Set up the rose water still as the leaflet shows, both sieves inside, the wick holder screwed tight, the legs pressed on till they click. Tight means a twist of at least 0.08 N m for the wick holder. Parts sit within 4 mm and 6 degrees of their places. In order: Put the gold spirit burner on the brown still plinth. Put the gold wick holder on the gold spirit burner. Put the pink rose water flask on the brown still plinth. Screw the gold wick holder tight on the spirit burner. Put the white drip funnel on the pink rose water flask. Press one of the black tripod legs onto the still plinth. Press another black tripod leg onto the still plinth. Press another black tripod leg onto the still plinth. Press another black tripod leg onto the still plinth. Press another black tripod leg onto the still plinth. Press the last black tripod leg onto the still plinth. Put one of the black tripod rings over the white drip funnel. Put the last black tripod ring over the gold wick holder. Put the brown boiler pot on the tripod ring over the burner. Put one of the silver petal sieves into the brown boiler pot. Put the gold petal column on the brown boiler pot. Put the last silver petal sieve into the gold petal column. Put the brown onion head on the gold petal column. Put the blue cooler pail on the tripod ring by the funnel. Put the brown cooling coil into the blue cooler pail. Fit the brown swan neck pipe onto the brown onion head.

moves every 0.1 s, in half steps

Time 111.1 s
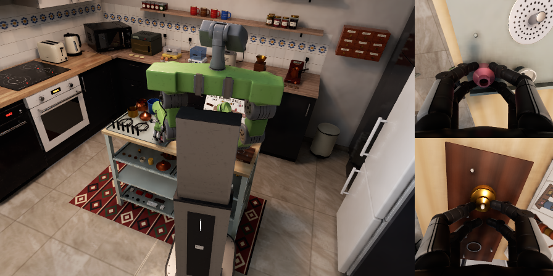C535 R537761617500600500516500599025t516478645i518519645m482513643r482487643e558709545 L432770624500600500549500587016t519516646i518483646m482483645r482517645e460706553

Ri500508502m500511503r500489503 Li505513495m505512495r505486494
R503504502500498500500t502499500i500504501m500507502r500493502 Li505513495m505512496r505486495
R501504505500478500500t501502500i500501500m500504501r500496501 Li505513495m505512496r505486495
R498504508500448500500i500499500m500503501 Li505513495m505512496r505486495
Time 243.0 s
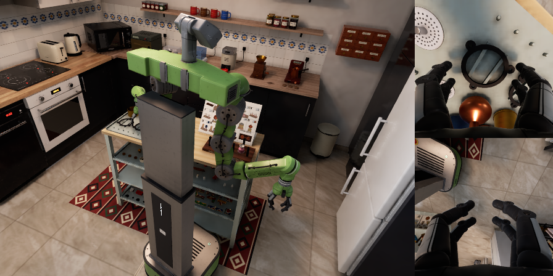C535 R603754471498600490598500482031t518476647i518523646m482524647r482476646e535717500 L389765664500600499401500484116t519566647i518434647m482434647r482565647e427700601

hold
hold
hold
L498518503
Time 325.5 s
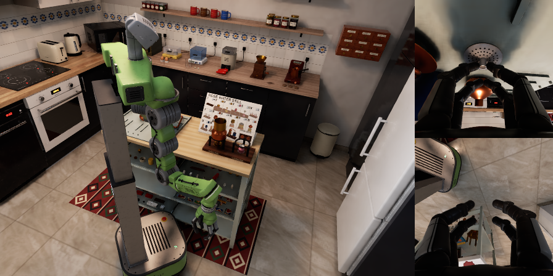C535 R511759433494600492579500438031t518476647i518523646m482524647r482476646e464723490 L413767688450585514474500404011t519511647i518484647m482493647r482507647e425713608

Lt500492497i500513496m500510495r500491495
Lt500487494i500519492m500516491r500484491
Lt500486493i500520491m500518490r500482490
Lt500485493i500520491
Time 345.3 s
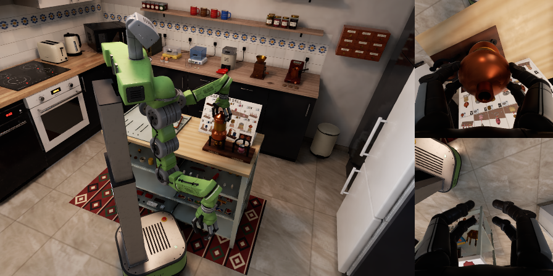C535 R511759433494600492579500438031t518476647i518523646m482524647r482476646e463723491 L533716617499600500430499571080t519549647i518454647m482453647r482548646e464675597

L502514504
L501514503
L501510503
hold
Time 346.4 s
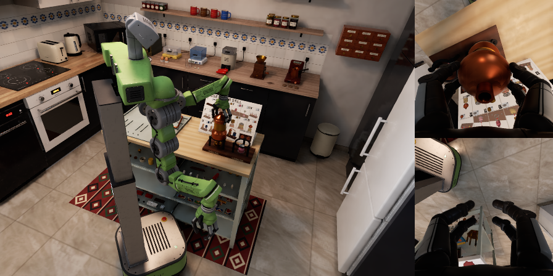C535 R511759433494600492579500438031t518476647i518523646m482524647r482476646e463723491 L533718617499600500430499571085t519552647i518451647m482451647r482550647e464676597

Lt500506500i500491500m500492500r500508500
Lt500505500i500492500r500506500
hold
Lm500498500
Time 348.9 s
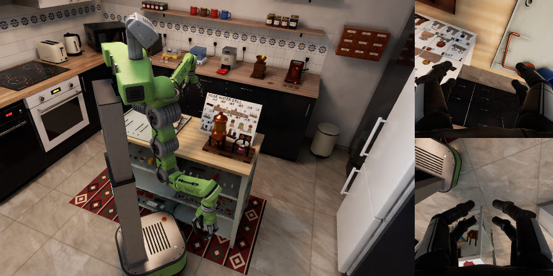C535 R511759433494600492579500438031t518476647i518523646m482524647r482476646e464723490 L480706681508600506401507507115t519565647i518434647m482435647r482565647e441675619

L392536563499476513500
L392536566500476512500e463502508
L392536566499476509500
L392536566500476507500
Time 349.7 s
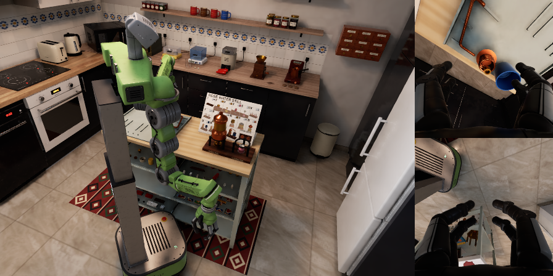C535 R511759433494600492579500438031t518476647i518523646m482524647r482476646e464723490 L434720707498600506404500472115t519565647i518434647m482435647r482565647e426679631

L394542567503474502500
L397548566505472503500
L399558565506470501500
L414568557506476501500
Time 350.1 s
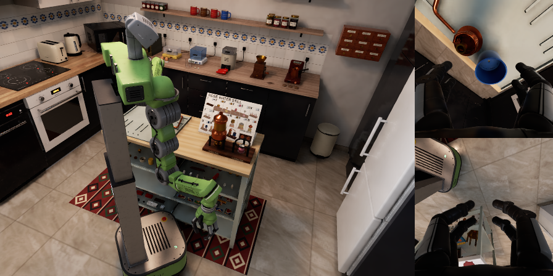C535 R511759433494600492579500438031t518476647i518523646m482524647r482476646e464723490 L412730719496600507412500453115t519565647i518434647m482435647r482565647e418681640

L432576546
L458574531
L481566519
L498546511
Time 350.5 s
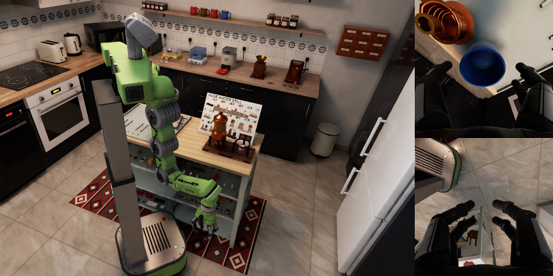C535 R511759433494600492579500438031t518476647i518523646m482524647r482476646e464723490 L404743724495600508413500451115t519565647i518434647m482435647r482565647e413683644

L503524507
hold
L501506505500500500500
hold
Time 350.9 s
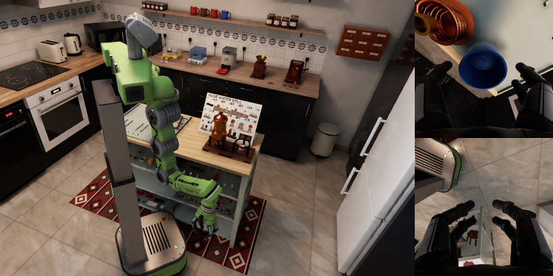C535 R511759433494600492579500438031t518476647i518523646m482524647r482476646e464723490 L404744723495599509413500451115t519565647i518434647m482435647r482565647e413685644

L500512512
L497520520
L496530521
L498540515
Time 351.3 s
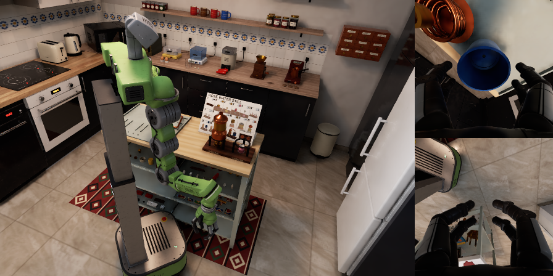C535 R511759433494600492579500438031t518476647i518523646m482524647r482476646e464723490 L403748726495600508413500451115t519565647i518434647m482435647r482565647e413684646

L499542509
L500536507
L500524507
hold
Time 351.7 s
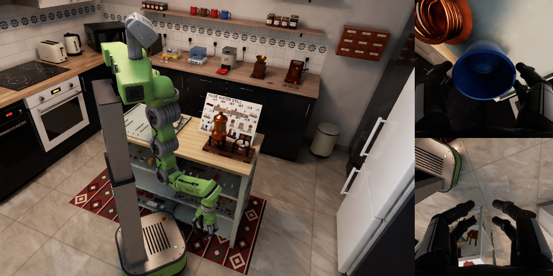C535 R511759433494600492579500438031t518476647i518523646m482524647r482476646e464723490 L403753726495600508413500451115t519565647i518434647m482435647r482565647e413685647

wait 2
Lt500493500i500504500m500505500r500495500
Lt500488500i500510500m500510500r500490500
Lt500488500i500511500m500511500r500489500
Li500510500m500511500r500489500
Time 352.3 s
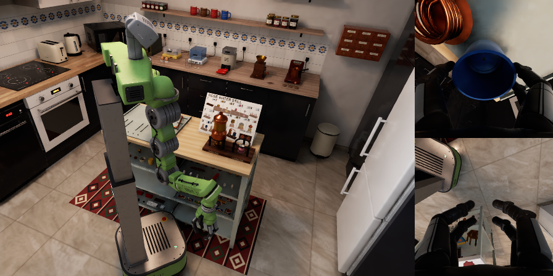C535 R511759433494600492579500438031t518476647i518523646m482524647r482476646e464723490 L403753726495600509413500451098t519556647i518442647m482443647r482557647e413685647

Lt500507500i500510500m500510500r500489500
Lt500502501i500505501m500507501r500494501
Lt500489501i500520500m500521500r500480500
Lt500475501i500535497m500536497r500463497
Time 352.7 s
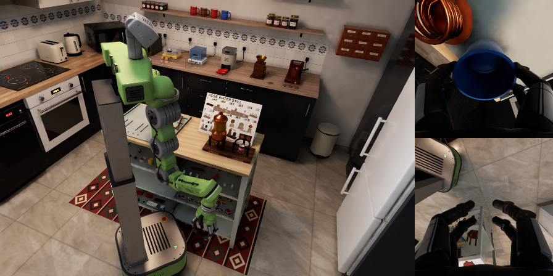C535 R511759433494600492579500438031t518476647i518523646m482524647r482476646e464723490 L403753726495600509413500451093t519556647i518448647m482447647r482555647e413685647

Lt500474500i500539495m500540495r500458495
Li500539495
Lt499477499m500540494
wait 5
L498506508
hold
hold
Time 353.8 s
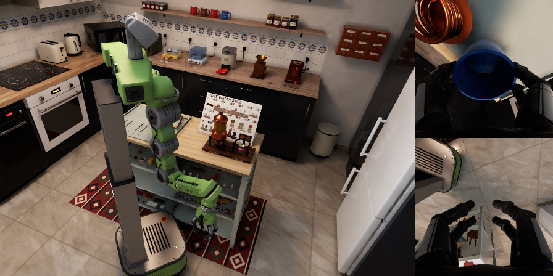C535 R511759433494600492579500438031t518476647i518523646m482524647r482476646e464723490 L403753726495600509413500451091t519555647i518448647m482448647r482554647e413685647

hold
L500486507
L500462507
L502432508
L504410505
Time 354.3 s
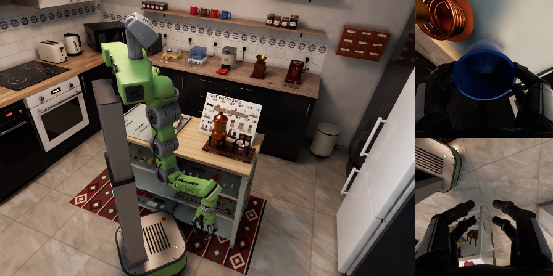C535 R511759433494600492579500438031t518476647i518523646m482524647r482476646e464723490 L403746726495599509413500451091t519555647i518448647m482448647r482554647e413683646

L508388502
L511374502
L517372499e505440496
Re502496497 L524370498498502499500e508430495
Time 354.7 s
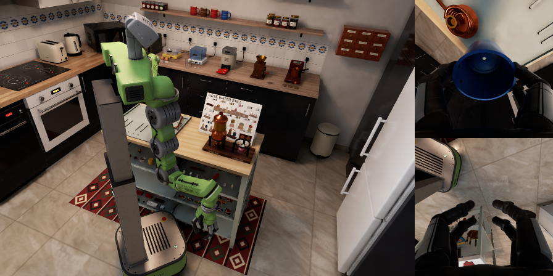C535 R511759433494600492579500438031t518476647i518523646m482524647r482476646e464723490 L405721725495599509413500451091t519555647i518448647m482448647r482554647e414674647

Re503500495 L536374494499512495500e506428490
L549382488500522488500e505434484
Re503500495 L568396481501534482500e507442476
L587414473502542478500e512452470
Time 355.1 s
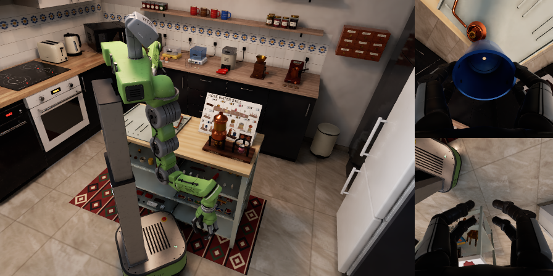C535 R511759433494600492579500438031t518476647i518523646m482524647r482476646e464722490 L415696722504599511407507464091t519555647i518448647m482448647r482554647e416661645

Re503500495 L605442466501544475500e517470464
L616464463500540477500e524486461
L623478460501536479500e529498459
L625482459500534484500e536500461
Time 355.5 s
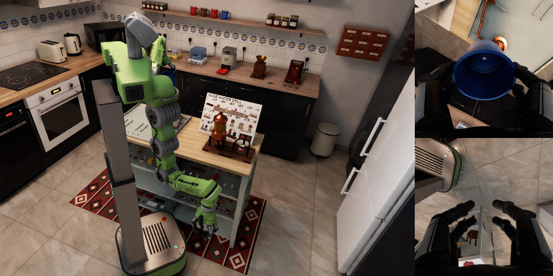C535 R511759433494600492579500438031t518476647i518523646m482524647r482476646e464722490 L438686713522597510403523491091t519555647i518448647m482448647r482554647e421659640

L626486458501530494500e544496462
Re503502495 L628488459501526503500e553490462
L629488457502524508500e558488463
L629490457504522509500e559486465
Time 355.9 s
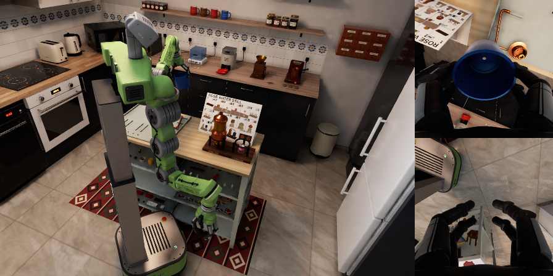C535 R511759433494600492579500438031t518476647i518523646m482524647r482476646e464722490 L463683703523597507403522510091t519555647i518448647m482448647r482554647e432658635

L626490458504522509500
L626494458504520509500
L626496458502520508500
L626494455502518508500
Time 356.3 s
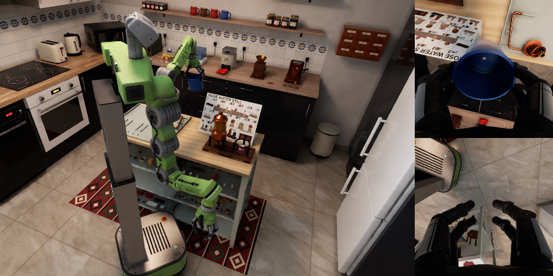C535 R511759433494600492579500438031t518476647i518523646m482524647r482476646e463722490 L489681693517598507404514525091t519555647i518448647m482448647r482554647e446655632

L625496452504518509500
L624500449504520509500
L622502446504520509500
L621504440504520509500
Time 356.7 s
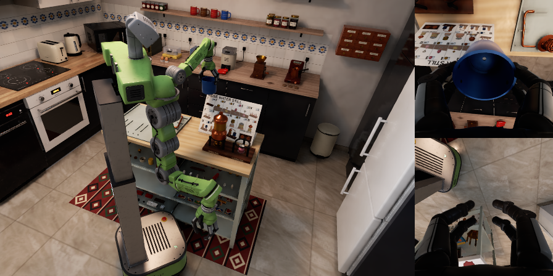C535 R511759433494600492579500438031t518476647i518523646m482524647r482476646e463722491 L514680682510599507408506538091t519555647i518448647m482448647r482554647e461651629

L617510435504520509500
L613514430505522508500e566482456
L607518425504522505500
L601522419502524501500
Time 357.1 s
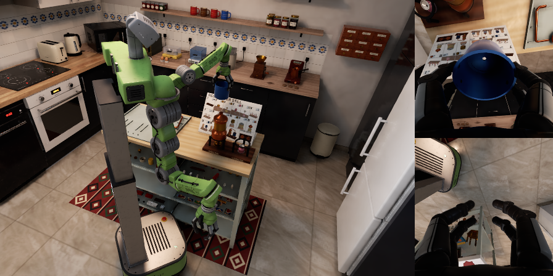C535 R511759433494600492579500438031t518476647i518523646m482524647r482476646e463722491 L537683666504600509414499552091t519555647i518448647m482448647r482554647e476648622

L592528413500524500500
L585534407498524499500
L572542401499524497500
L563548396499526497500
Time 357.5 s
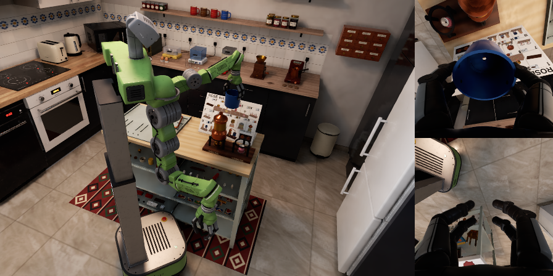C535 R511759433494600492579500438031t518476647i518523646m482524647r482476646e463722491 L554689646505600508425499566091t519555647i518448647m482448647r482554647e485651613

L554554392499526497500i501539495m501540495r501459495
L549556392498528499500i501539495m501540495r501459495
L544562393498530499500i501539495m501540495r501459495e511538436
L542568397498530499500i501539495m501539495r501459495e510536438
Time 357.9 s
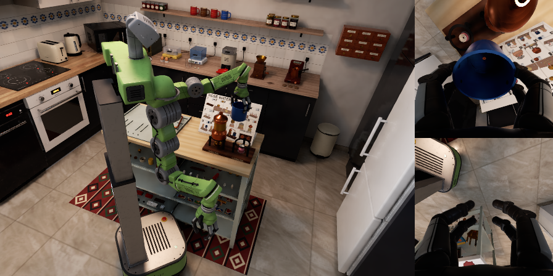C535 R511759433494600492579500438031t518476647i518523646m482524647r482476646e463722491 L564700623507600506439499579091t519555647i518448647m482448647r482554647e489659602

L538580404498524499500i501539495m501539495r501459495e508542441
L535586416498518499500i501539495m501539495r501459495e509540447
L527590437498510499500i501539495m501539495r501459495e505540456
L519586460i501539495m501539495r501459495e501536468
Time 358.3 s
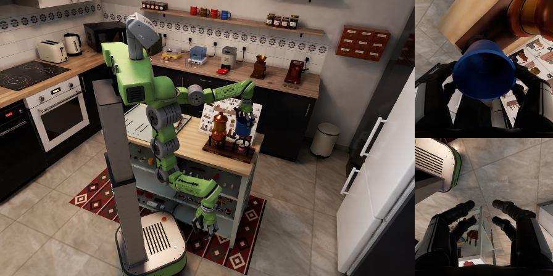C535 R511759433494600492579500438031t518476647i518523646m482524647r482476646e463723491 L571717605508600505450500587091t519555647i518448647m482448647r482554647e491666593

L509570485i501539495m501539495r501459495
L504550498i501539495m501539495r501459495
L501528505i501539494m501539494r501459494
Li501539495m501539495r501459495
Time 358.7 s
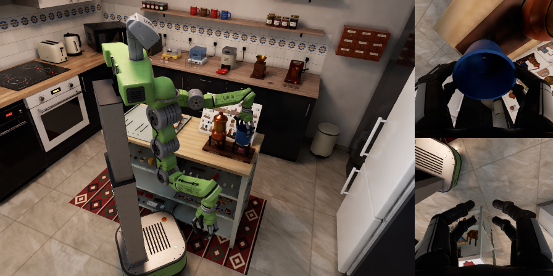C535 R511759433494600492579500438031t518476647i518523646m482524647r482476646e463723491 L572728602508600505451500587091t519555647i518448647m482448647r482554647e491671591

L502502504i501539495m501539495r501459495
Li502539495m502539495r502459495
Li502539495m502539495r502459495
Li502539494m502539494r502459494
Li502539494m502539494r502459494
L503500502i502539495m502539495r502459495
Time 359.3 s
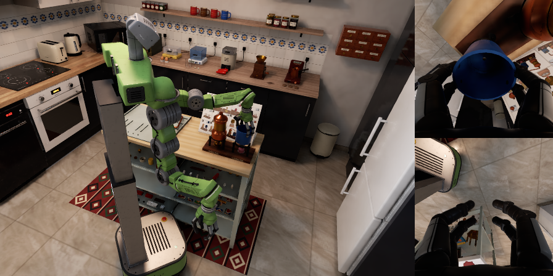C535 R511759433494600492579500438031t518476647i518523646m482524647r482476646e463723490 L572728602508600505450500587091t519555647i518448647m482448647r482554647e491671591

Li502539495m502539495r502459495
Li502539495m502539495r502459495
Lt498477500i502539495m502539495r502459495
Li502539494m502539494r502459494
L502504504i502539494m502539494r502459494
L501508503i502539495m502539495r502459495
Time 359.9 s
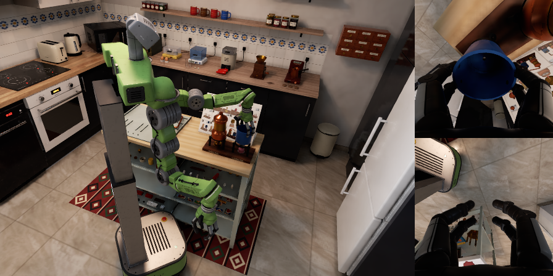C535 R511759433494600492579500438031t518476647i518523646m482524647r482476646e463723491 L572728602508600505450500587091t519555647i518448647m482448647r482554647e491671591

L501512503i502538495m502539495r502459495
L501514503i502538495m502539495r502459495
L502512504i502539494m502539494r502459494
L502512504i502539494m502539494r502459494
